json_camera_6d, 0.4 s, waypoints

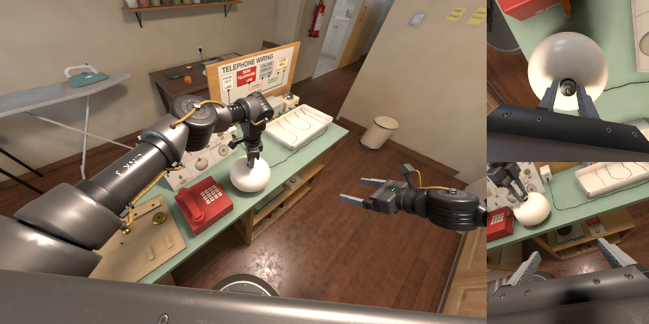R 382 94 555, -42 -6 91, 84 -41 36, 110. L 33 1 746, -1 66 75, -13 -74 66, 36. Base. Head 5 49. Camera 707, 0 -66 -75
{"right": {"position": [0.382, 0.094, 0.555], "rotation": [-0.348, -0.911, -0.220, 0.838, -0.407, 0.363], "gripper": 0.110}, "left": {"position": [0.033, 0.001, 0.746], "rotation": [-0.992, 0.092, -0.089, -0.128, -0.744, 0.656], "gripper": 0.036}, "base": [0.000, 0.000, 0.000], "head": [0.079, 0.851]}

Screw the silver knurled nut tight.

{"right": {"position": [0.382, 0.094, 0.555], "rotation": [-0.348, -0.911, -0.220, 0.838, -0.408, 0.363], "gripper": 0.110}, "left": {"position": [0.033, 0.001, 0.746], "rotation": [-0.426, 0.674, -0.603, -0.905, -0.323, 0.278], "gripper": 0.036}, "base": [0.000, 0.000, 0.000], "head": [0.080, 0.851]}
